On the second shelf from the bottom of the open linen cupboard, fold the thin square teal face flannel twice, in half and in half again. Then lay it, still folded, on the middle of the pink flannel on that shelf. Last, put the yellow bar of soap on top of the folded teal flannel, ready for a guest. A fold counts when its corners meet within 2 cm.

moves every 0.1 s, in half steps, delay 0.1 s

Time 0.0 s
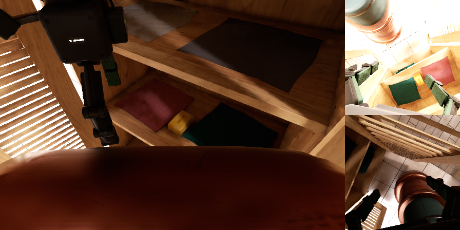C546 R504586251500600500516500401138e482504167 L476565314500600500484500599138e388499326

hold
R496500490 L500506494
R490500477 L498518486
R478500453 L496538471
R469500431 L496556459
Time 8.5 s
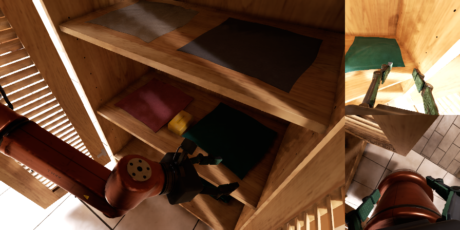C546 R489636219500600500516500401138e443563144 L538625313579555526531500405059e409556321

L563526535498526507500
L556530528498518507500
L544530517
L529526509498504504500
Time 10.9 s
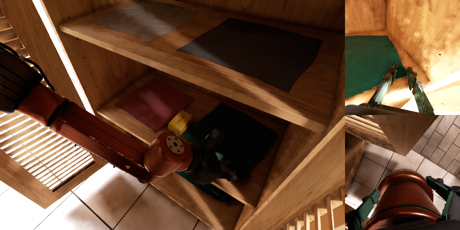C546 R489636219500600500516500401138e443563144 L551635319579559515518500402031e423556326

L498506501
hold
L497508500
hold
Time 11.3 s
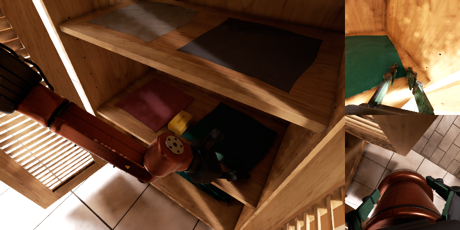C546 R489636219500600500516500401138e443563144 L551635320580559515518500402031e423556326

hold
L500508500498500501490
L500508500498500501490
L498508501498500501490
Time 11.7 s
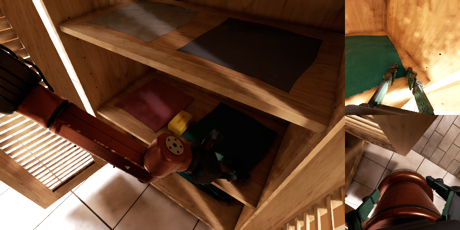C546 R489636219500600500516500401138e443563144 L551635320580558515518500402025e423556325

L497508500500500500490
L497508500501500502490
L499508498500500503491
L499506498500500503493
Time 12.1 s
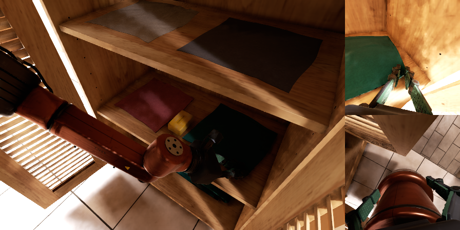C546 R489636219500600500516500401138e443563144 L551635319580558515518500402010e423556325

L497506500498500501495
hold
hold
hold
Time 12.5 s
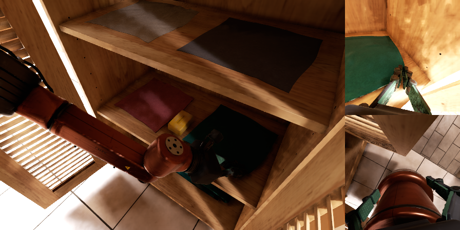C546 R489636219500600500516500401138e443563144 L551635319580558515518500402004e422556325

hold
L498506501501500502490
hold
hold
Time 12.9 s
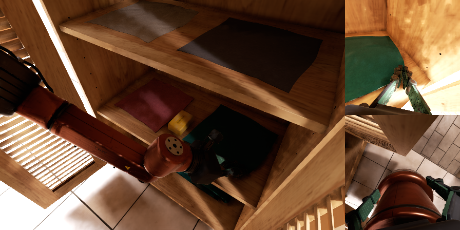C546 R489636219500600500516500401138e443563144 L551635320580558515518500402003e423556325

hold
hold
hold
L501496502498498501500
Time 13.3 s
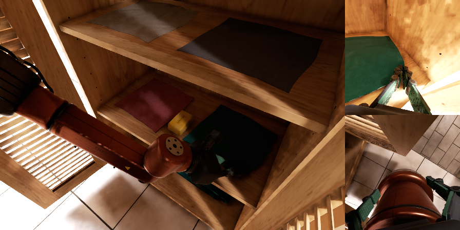C546 R489636219500600500516500401138e443563144 L551635320580558515518500402003e423556325

L503484503500496500500
L508466509500492497500
L515448514502490496500
L525438523502486493500
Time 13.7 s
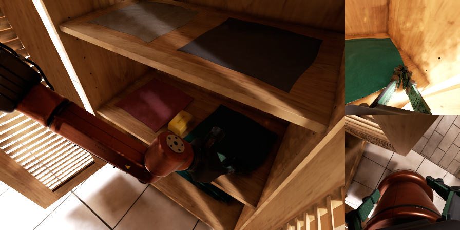C546 R489636219500600500516500401138e443563144 L552630321580557518523500403003e422555327

L539434535502484490500
L552440548504482489500
L561450558504480489500
L569468564503480492500
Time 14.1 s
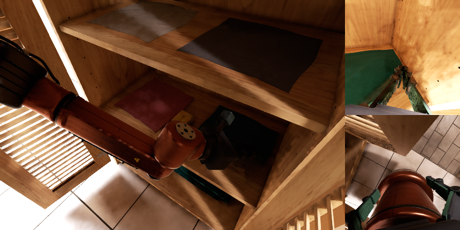C546 R489636219500600500516500401138e443563144 L563619331581551529534500406003e427555328

L570484569502480496500
L573502569498480501500
L572516567497480505500
L567534561495480510500
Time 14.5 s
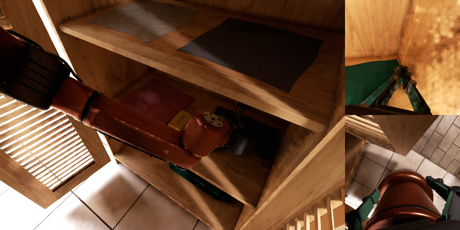C546 R489636219500600500516500401138e443563144 L576619344576552539546499411003e442555326

L559546552495480512500
L544556538495482512500
L531556526495484510500
L516548515495488507500
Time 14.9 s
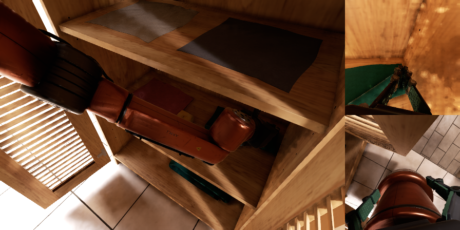C546 R489636219500600500516500401138e443563144 L584628350569558544555500416003e459553320

L509534508498490504500
hold
hold
L498502501
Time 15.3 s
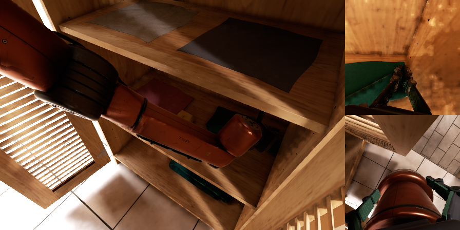C546 R489636219500600500516500401138e443563144 L585632351566559547558500419003e464553317

hold
hold
L503498503
L504496507
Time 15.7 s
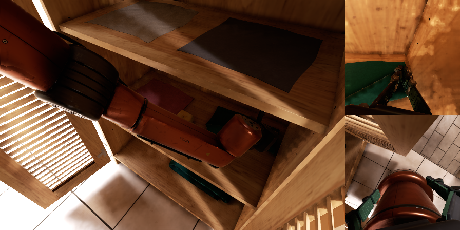C546 R489636219500600500516500401138e443563144 L585633351566559547558500419003e465553317

L506496510
L506496510500500500525
hold
hold
